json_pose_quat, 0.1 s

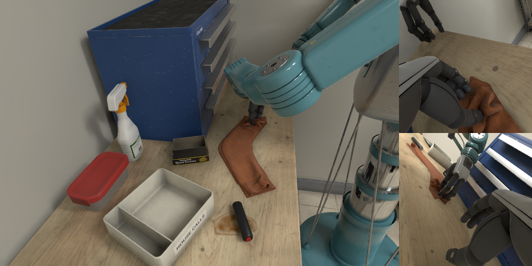R 405 -94 62, 15 36 -92, 36 85 39, 51, tips 15 14 124, 21 79 125, 4 79 125. L 411 122 20, 0 5 -100, -5 100 5, 32, tips 15 -23 125, 21 -71 125, 4 -70 125. Base. Camera 95 837 512, 51 -64 -57, -82 -57 -9
{"right": {"position": [0.405, -0.094, 0.062], "rotation": [0.041, 0.197, 0.960, 0.194], "gripper": 0.051, "thumb": [0.015, 0.014, 0.124], "index": [0.021, 0.079, 0.125], "middle": [0.004, 0.079, 0.125]}, "left": {"position": [0.411, 0.122, 0.020], "rotation": [0.001, -0.023, 0.999, 0.025], "gripper": 0.032, "thumb": [0.015, -0.023, 0.125], "index": [0.021, -0.071, 0.125], "middle": [0.004, -0.070, 0.125]}, "base": [0.000, 0.000, 0.000]}

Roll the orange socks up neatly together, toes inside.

{"right": {"thumb": [0.015, 0.013, 0.124], "index": [0.021, 0.079, 0.126], "middle": [0.004, 0.080, 0.126]}, "left": {"position": [0.411, 0.122, 0.018], "thumb": [0.015, -0.023, 0.124]}}
